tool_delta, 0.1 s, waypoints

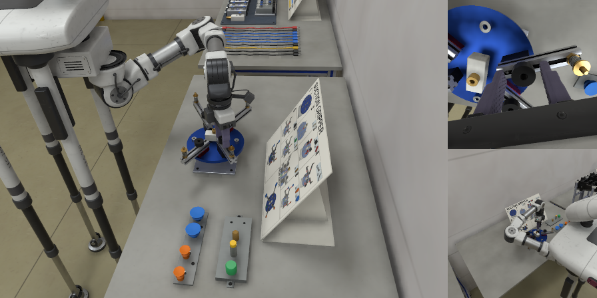R -40 674 871, 0 100 0, 36 -1 -93, 46. Base. Camera 820, -3 63 77, 100 5 0

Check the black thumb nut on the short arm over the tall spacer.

R501502500500499501460
